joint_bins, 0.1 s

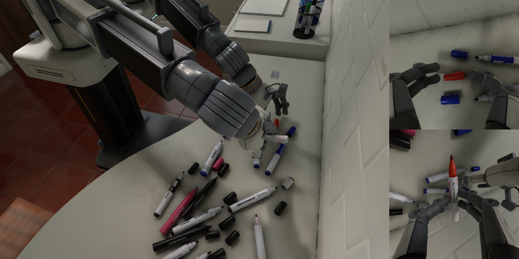R joints 26 85 183 35 -88 -123, 647 -302 102, 22 53 -82, -14 85 51, 11, tips 0 -14 145, 12 14 146, -12 14 146. L joints -36 77 188 -30 -51 129, 680 -166 22, 60 4 -80, -13 -98 -15, 48, tips 0 33 130, 12 -32 130, -12 -32 130. Torso joints 593. Camera 657 -664 536, -31 58 -75, 93 36 -10

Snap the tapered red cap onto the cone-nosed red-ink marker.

128 128 128 128 128 128 0 128 128 128 128 128 128 128 128 128 128 127 128 128 129 128 96 128 128 128 128 128 128 128 128 128 128
